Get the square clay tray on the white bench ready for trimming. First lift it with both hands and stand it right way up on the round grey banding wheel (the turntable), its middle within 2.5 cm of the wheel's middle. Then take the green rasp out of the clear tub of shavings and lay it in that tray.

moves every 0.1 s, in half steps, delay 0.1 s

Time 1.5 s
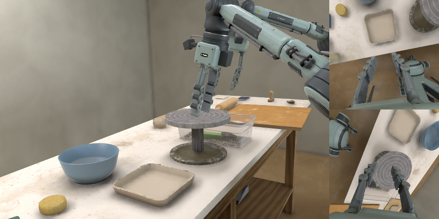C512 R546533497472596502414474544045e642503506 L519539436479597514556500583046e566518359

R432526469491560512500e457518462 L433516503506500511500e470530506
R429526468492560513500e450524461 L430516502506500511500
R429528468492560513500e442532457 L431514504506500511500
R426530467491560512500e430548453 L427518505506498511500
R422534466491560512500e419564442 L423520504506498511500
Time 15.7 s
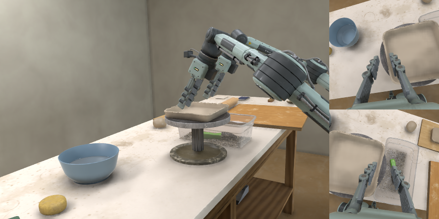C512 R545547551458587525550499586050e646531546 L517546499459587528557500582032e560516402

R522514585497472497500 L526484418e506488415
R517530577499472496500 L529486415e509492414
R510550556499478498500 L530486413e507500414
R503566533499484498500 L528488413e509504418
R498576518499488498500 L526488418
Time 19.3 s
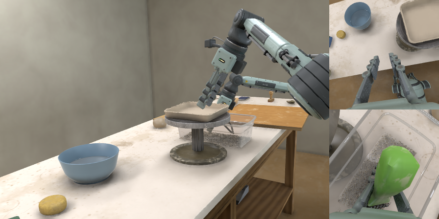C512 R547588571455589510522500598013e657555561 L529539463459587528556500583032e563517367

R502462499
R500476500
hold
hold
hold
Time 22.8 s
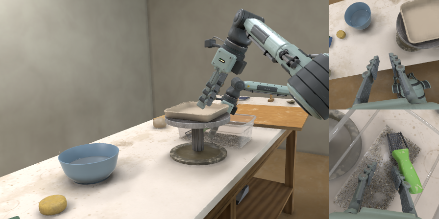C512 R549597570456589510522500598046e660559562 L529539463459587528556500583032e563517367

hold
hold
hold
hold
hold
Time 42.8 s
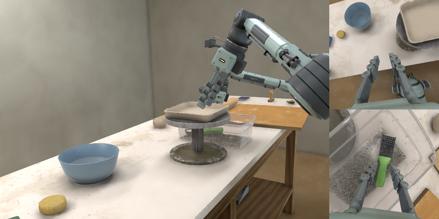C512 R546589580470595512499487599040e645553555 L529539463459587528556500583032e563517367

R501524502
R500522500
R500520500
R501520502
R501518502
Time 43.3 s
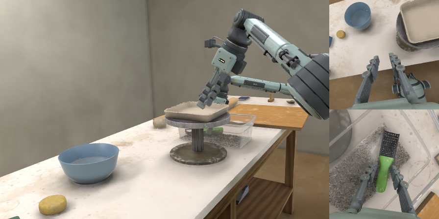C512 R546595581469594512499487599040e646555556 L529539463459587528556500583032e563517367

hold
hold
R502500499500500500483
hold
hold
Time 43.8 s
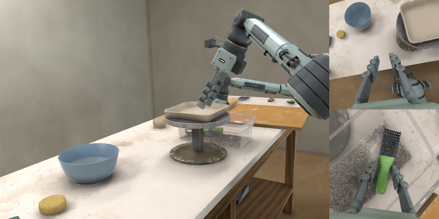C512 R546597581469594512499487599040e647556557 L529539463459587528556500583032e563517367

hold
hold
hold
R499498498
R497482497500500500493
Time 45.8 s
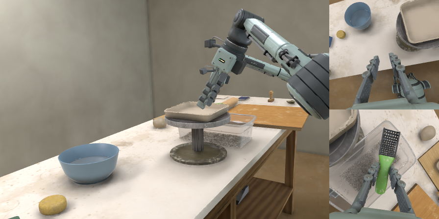C512 R547561577468594507494490599030e639540546 L529539463459587528556500583032e563517367

R500406466497494499500
R492422443496494499500
R482452421498494501500
R475484407498496501500 L500500500
R472502399496496501500
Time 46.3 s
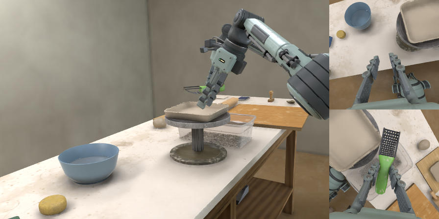C512 R544543559467594503489493599030e633531535 L529539463459587528556500583032e563517367

R471508396496496499500
R472508398496496499500
R470510400
R476514415496496501500
R483522434
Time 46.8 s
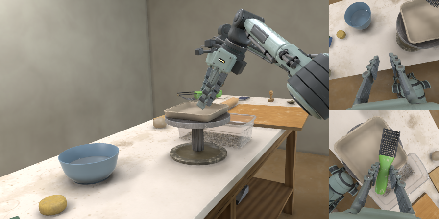C512 R536546532467594500486495599030e630531532 L529539463459587528556500583032e563517367

R490536461
R496544482
R499536496
R499522498e505504509
R502516499
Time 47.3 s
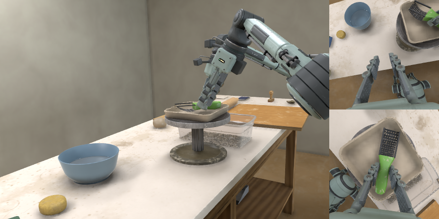C512 R535555526467594499485496599030e631535536 L529540463459587528556500583032e563517367

R500514500
hold
hold
hold
hold
R500500500500500500517
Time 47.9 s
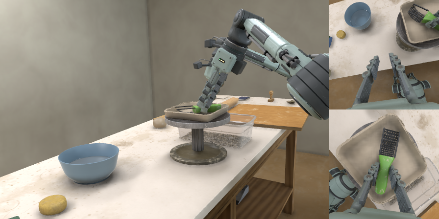C512 R535557527467594499485496599030e631536537 L529539463459587528556500583032e563517367

hold
hold
hold
hold
hold
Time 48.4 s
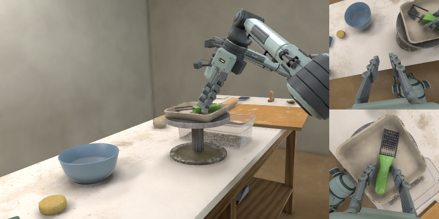C512 R535557526467594499485496599047e631536537 L529539463459587528556500583032e563517367

R500498500
R503482501
R509462501
R518446502500504500500
R532442506499508503500
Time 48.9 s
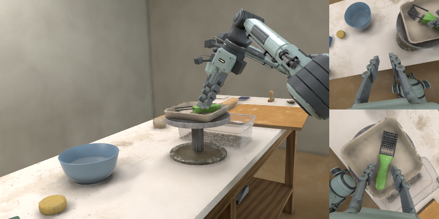C512 R537550527467594499487496599047e632532535 L529539463459587528556500583032e563517367

R555454512500516506500
R578470521500526511500
R587480524498530511500
R589484523497532510500
R588484521499532509500
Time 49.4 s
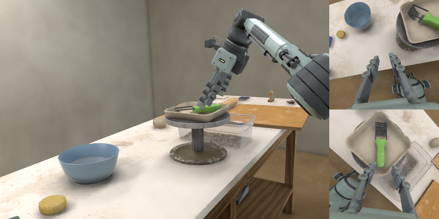C512 R557541532459591508511497599047e652529547 L529539463459587528556500583032e563518367

R591484522499532509500
R587486522497530510500
R577488519498526507500
R556492514499520504500
R535494509499514503500
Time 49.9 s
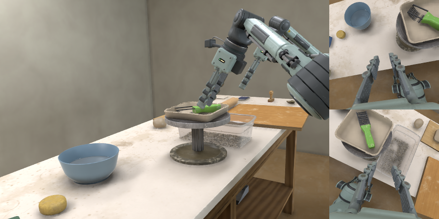C512 R579537537454587519536499593047e672531554 L529539463459587528556500583032e563518367

R517498507
hold
R502500499500500500500
hold
hold
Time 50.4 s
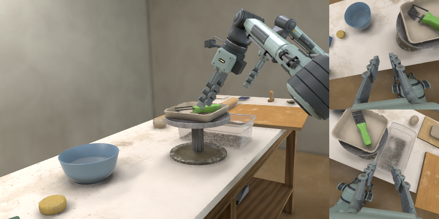C512 R581537537454586520539500592047e674531555 L529539463459587528556500583032e563518367

hold
hold
hold
hold
hold
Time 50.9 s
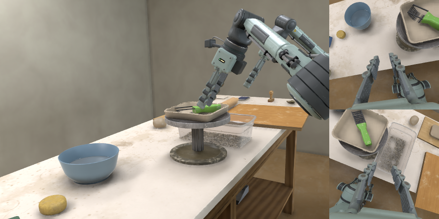C512 R581537537454586520539500592047e674531555 L529539463459587528556500583032e563517367

hold
hold
hold
hold
hold
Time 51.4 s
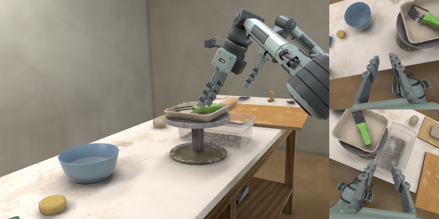C512 R581537537454586520539500592047e674531555 L529539463459587528556500583032e563517367

done
